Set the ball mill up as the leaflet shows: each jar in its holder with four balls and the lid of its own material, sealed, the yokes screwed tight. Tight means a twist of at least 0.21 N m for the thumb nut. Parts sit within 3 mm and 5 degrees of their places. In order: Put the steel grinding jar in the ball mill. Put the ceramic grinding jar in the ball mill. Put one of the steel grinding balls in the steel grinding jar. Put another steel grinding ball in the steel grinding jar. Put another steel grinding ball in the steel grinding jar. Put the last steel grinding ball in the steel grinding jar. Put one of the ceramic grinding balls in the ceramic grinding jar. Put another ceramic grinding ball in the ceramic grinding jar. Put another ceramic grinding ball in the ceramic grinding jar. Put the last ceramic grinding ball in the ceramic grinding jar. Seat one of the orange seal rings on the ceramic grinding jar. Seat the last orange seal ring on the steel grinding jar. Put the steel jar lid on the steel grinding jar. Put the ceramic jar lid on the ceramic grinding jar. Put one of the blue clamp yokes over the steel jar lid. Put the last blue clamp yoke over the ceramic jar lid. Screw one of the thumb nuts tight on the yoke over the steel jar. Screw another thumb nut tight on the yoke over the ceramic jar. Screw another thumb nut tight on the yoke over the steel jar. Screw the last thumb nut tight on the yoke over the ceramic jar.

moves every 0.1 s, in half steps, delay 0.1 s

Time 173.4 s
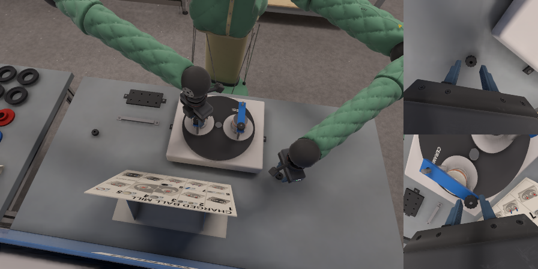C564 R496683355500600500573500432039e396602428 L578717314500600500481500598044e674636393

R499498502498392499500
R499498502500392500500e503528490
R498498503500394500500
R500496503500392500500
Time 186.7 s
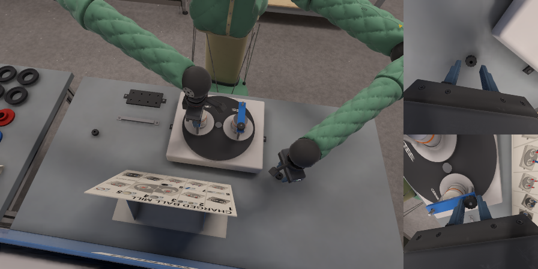C564 R497684355500600500477500403029e398597429 L578717314500600500481500598044e674636393

hold
hold
R499496502500492500500 L499500502
R499498502500454500500e507518491 L498516503
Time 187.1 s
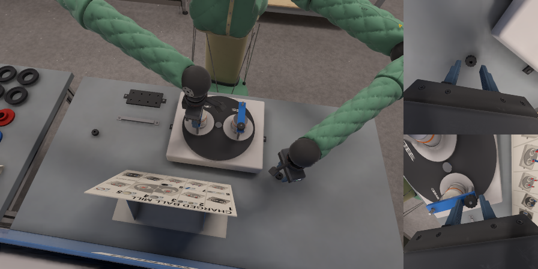C564 R496683355500600500477500403039e398597429 L578717314500600500481500598044e674636393

R500498503500414500500 L496530502
R500498503500394500500 L496534502
R499498502500392500500 L497526500497500500500
R498498503500392500500e499532489 L498514503
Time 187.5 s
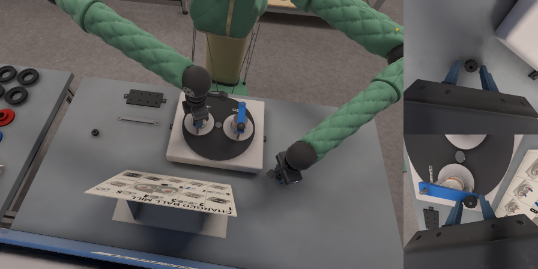C564 R497683355500600500539500408039e397601429 L577724314500600500481500598044e673639393

R499496504498390499500 L499502504
R500496503498390499500 L500496503500500500500
R499500502500394500500
R499498502500394500500e506526489 L499496502
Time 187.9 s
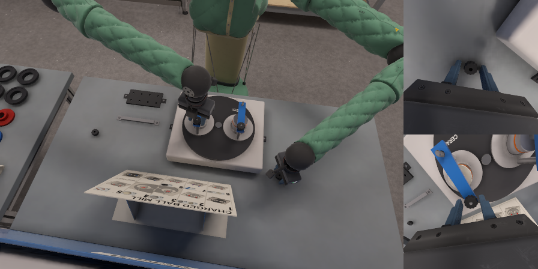C564 R497683355500600500594500466039e395606428 L578725314500600500481500598044e673639393

R499498504500394500500
R499494504500394500500
R498496503500392500500
R499498502500394500500e505526491
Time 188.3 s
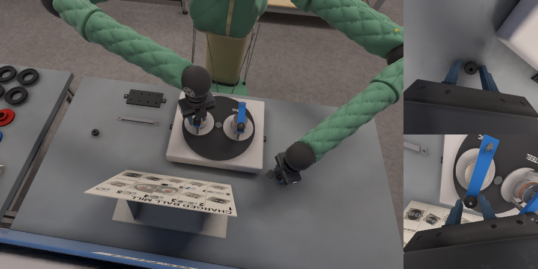C564 R497683355500600500590500544039e394610428 L577725314500600500481500598044e673639393

R499498502500392500500
R499496502498392499500
R498498503498392499500e503524492
R499498504500392500500
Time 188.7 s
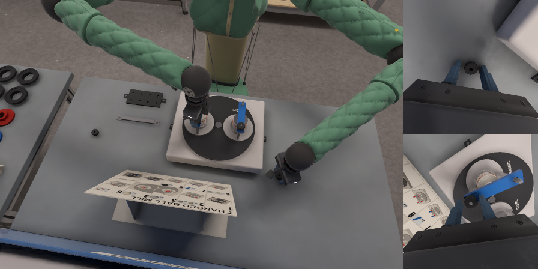C564 R496683355500600500530500595039e393615427 L577725314500600500481500598044e673639393

R500496503500392500500
R500498503500392500500
R499498502500392500500e507518491
R499498502500392500500
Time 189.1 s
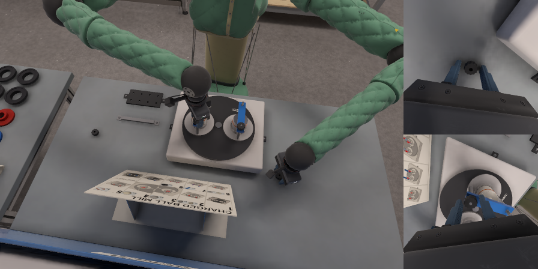C564 R497684355500600500451500587039e392618427 L577725314500600500481500598044e673639393

R499496504500392500500
R499498504500394500500
R499496502500392500500e509516492
R499496502500392500500
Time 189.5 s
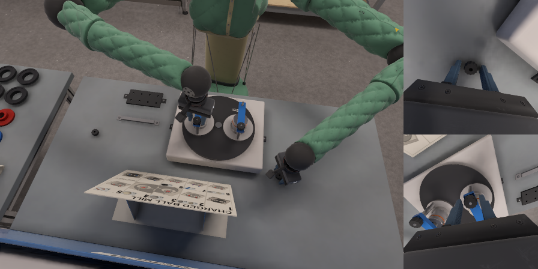C564 R497683355500600500403500525039e392621427 L577725314500600500481500598044e673639393

R500496503500400500500
R499498504500438500500
R498498503
hold
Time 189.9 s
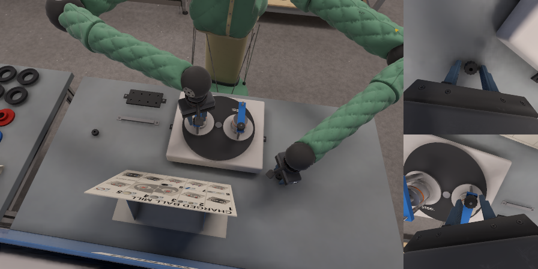C564 R497684355500600500406500467039e392623427 L577725314500600500481500598044e673639393

hold
R500498503500500500461
hold
hold
hold
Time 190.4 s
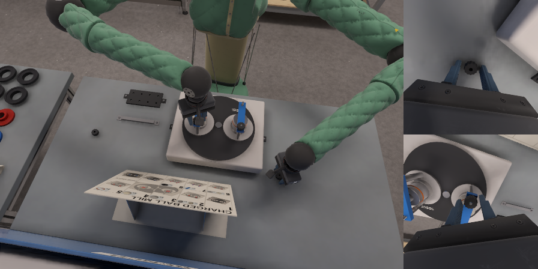C564 R497683355500600500406500467037e392623427 L577725314500600500481500598044e673639393

hold
hold
R498496503498508499500
R498496503498544499500
R498496503500584500500e511494493
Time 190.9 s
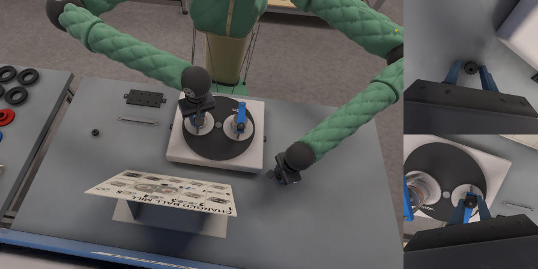C564 R497683355500600500405500469028e392623427 L577725314500600500481500598044e673639393

R498496503500604500500
R498496503500608500500
R498496503500608500500
R498496503500608500500e511492493
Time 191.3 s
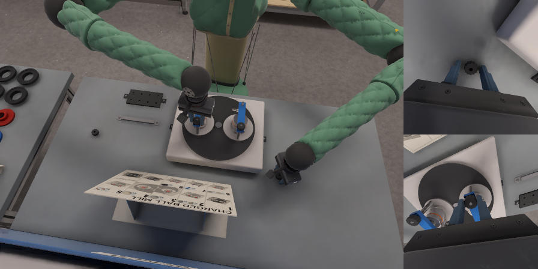C564 R497683355500600500408500538028e392620427 L577725314500600500481500598044e673639393

R498496503500608500500
R498496503500608500500
R498496503500608500500
R499496502500606500500e513490493
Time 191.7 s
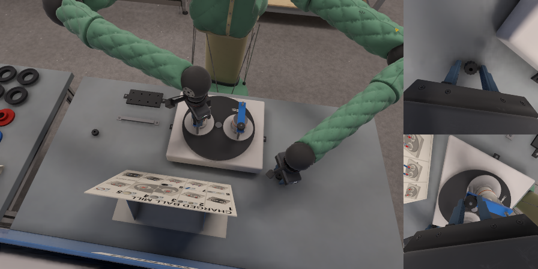C564 R497684355500600500464500593028e392618427 L577725314500600500481500598044e673639393

R499496502500608500500
R499496502500606500500
R499496502500608500500
R499496502500608500500e513488493
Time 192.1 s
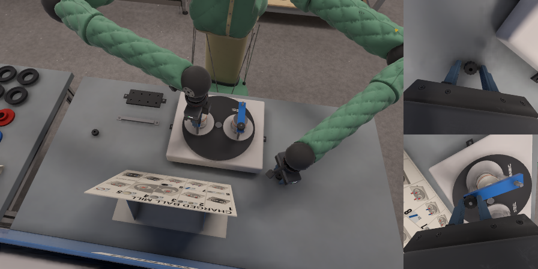C564 R497684355500600500543500590028e393614427 L577725314500600500481500598044e673639393

R499496502500606500500
R499496502500606500500
R499496502500606500500
R499496502500602500500e512488494
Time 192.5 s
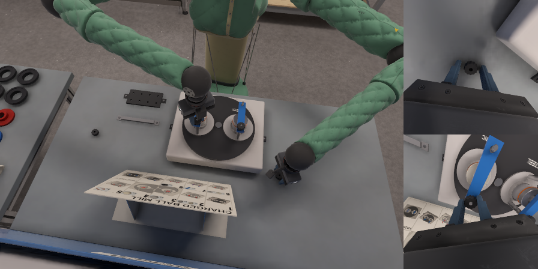C564 R497684355500600500595500532028e394611428 L577725314500600500481500598044e673639393

R499496502500574500500
R499496502500542500500
R498496503500530500500
R499496504500528500500
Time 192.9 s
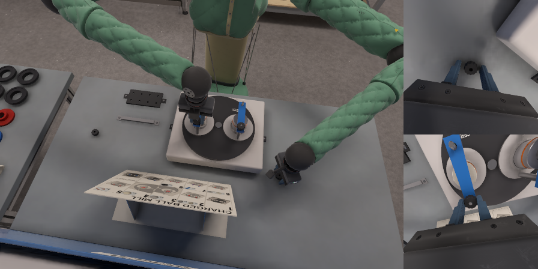C564 R497684355500600500597500477028e395608428 L577725314500600500481500598044e673639393

R499496504500528500500
R499496504500528500500
R499496504500526500500
R499496504500526500500
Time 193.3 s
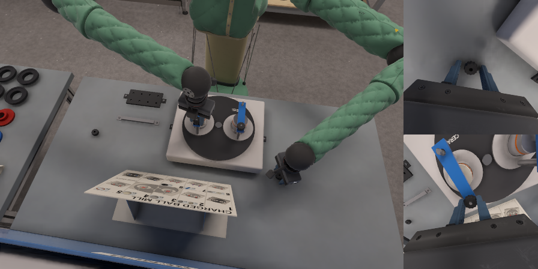C564 R497684355500600500590500457027e395607428 L577725314500600500481500598044e673639393

R499496504500520500500
R498496503500514500500
R498496503500512500500
R498496503500496500500
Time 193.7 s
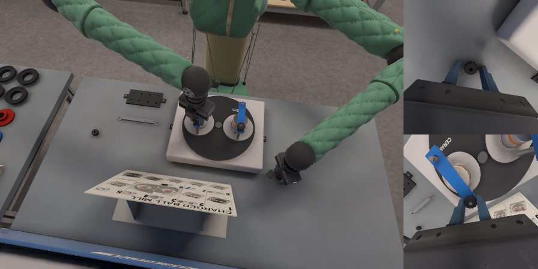C564 R497684355500600500583500445027e395606428 L577725314500600500481500598044e673639393

hold
hold
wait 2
R498496503500498500517 L499496502500500500460
L499496502500500500460
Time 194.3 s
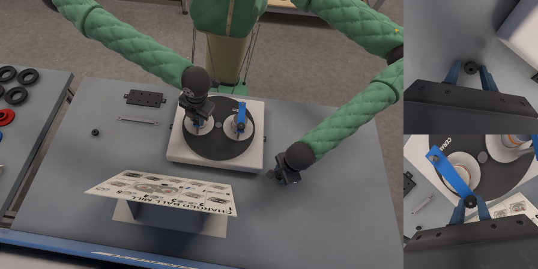C564 R497684355500600500584500445027e395606428 L577725314500600500481500598044e673639393

L499496504500500500460
L499496504500500500471
R500498503
hold
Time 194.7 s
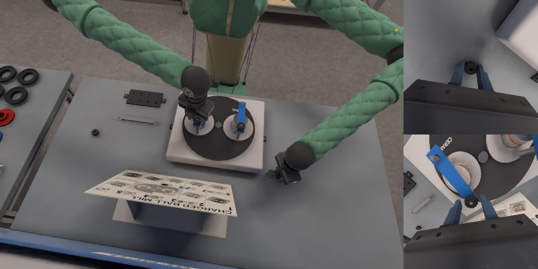C564 R496683355500600500584500446044e395606428 L577725314500600500481500598029e673639393

R499486502 L496486505500498500500
R495458503500494500500 L492464514498492499500
R475444506500486500500 L482442529498482499500
R439452510500474500500 L469432552500472500500
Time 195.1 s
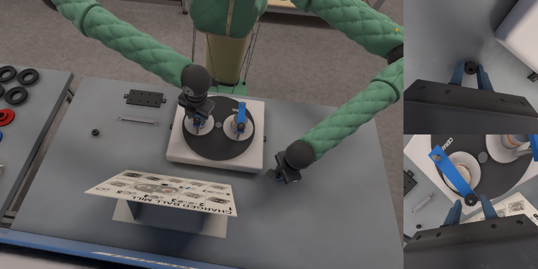C564 R496680355500600500585500448044e395605429 L577722315500600500479500598029e674639393

R407476511498466499500 L458430566500466500500
R395506511498464499500 L453432573500464500500
R395528511500464500500e446532539 L453436573502466501500e491476493
R399538510502462501500e451534540 L455436571502464501500
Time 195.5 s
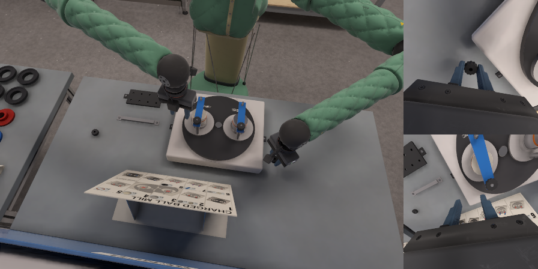C564 R479675357501600500595499468044e383606438 L569708328500600499456501590029e675635395

R400536511500462500500e451536540 L456434572502464501500
R402538512500464500500 L458436574503464500500
R399536512499464502500 L454432575503464500500
R399540512499464502500 L452438574500464500500
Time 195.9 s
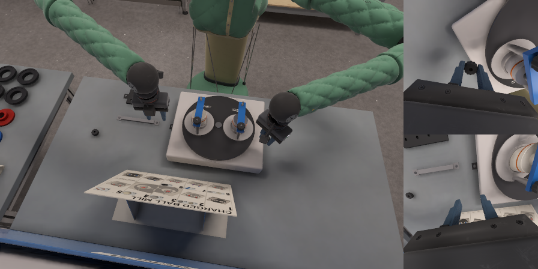C564 R457683358501600500600499496044e370612450 L559694343500600499434501575029e675628395

R400538511500464500500 L455436571500464500500
R400538511500462500500e468532541 L456434572502466501500
R397538511500462500500e470528542 L455436574502464501500e468470480
R400536511500464500500e472530539 L455442574500466500500e463464479
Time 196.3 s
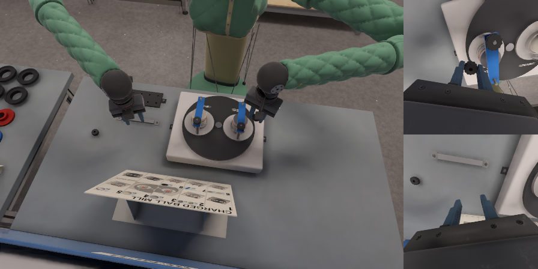C564 R435693360500600500597500524044e360619461 L549681359500600499416500554029e672624392

R400536511499464502500e473530537 L458462566500470500500e463474476
R399540512499462502500e476532537 L469500549503478500500e469498478
R400536511500464500500e480528532 L482518526502488501500
R400540511500464500500e481530531 L495520513
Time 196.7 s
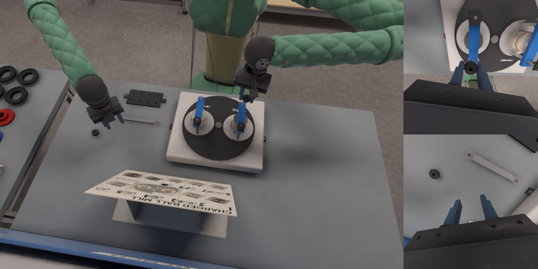C564 R413701362500600500586500550044e353624472 L541674372500600499406501534029e666618389

R404538509499464502500e485526526 L499510504e492510494
R410540511499464502500e490526520
R424540509500470500500
R455532505500482500500
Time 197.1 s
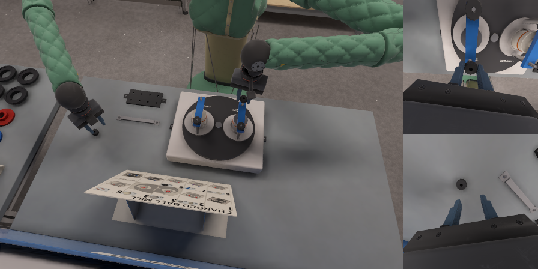C564 R392711364500600500569500572044e348630481 L540678373500600499406500533029e665619389

R481530505499492502500
R493512502
hold
R503494500500500500500
